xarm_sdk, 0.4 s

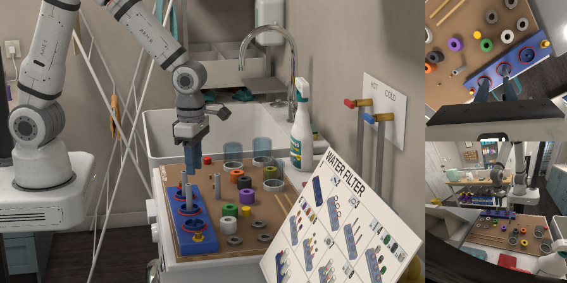R 453 -120 149, 0 0 -100, -39 -92 0, 30. Base. Camera 449 -1549 708, 3 94 -33, 100 -5 -3
arm.set_servo_cartesian([453.3, -120.0, 148.8, 179.9, -0.3, -23.2])
arm.set_gripper_position(235)
base.move(0.0, 0.0, 0.0)

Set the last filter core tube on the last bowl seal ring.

arm.set_servo_cartesian([505.4, -28.6, 120.5, 179.8, 0.0, -23.2])
arm.set_gripper_position(212)
base.move(0.1, 0.0, 0.0)
